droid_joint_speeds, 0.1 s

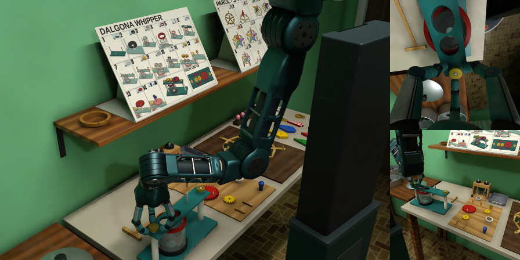R joints -74 10 96 -42 -109 -92, 239 306 943, 0 0 -100, -89 46 0, 36, tips 0 -26 153, 23 13 152, -23 14 152. Torso joints 832. Base. Camera -525 797 1698, 68 -57 -45, -64 -77 0

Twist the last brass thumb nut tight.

[0.00, -0.16, 0.19, 0.09, 0.49, -0.59, 0.75, 0.000, 0.000, 0.000, 0.000, 0.000, 0.000, 0.000, 0.000, 0.000, 0.000, 0.000, 0.000, 0.00]
